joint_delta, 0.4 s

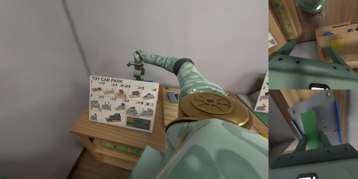R joints 84 75 -74 73 -129 108 -56, 472 -580 135, -1 -1 -100, 33 -94 1, 43. L joints 124 40 -97 124 144 -105 115, 386 138 263, -1 -1 -100, -1 100 -1, 110. Torso joints 275. Base. Head -54 39. Camera 142 -70 542, 46 -63 -62, -81 -59 0

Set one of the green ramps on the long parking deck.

R517418482299498479301490 L500501500501500500500500 B500500500
